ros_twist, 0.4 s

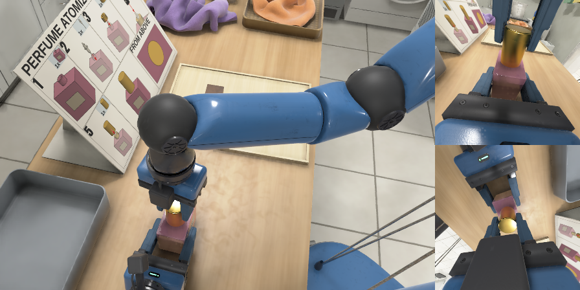R 553 106 118, 0 0 -100, 100 -10 0, 37. L 551 122 44, 5 -97 -24, -100 -5 0, 56. Base. Camera 423 382 703, 13 -58 -80, -96 -29 5

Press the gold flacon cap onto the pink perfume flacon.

right_twist: {linear: {x: 0.001, y: -0.003, z: -0.008}, angular: {x: 0.00, y: 0.00, z: 0.00}}
right_gripper: {position: 0.027}
left_twist: {linear: {x: 0.000, y: 0.000, z: 0.000}, angular: {x: 0.00, y: 0.00, z: 0.00}}
left_gripper: {position: 0.050}
cmd_vel: {linear: {x: 0.000, y: 0.000}, angular: {z: 0.000}}
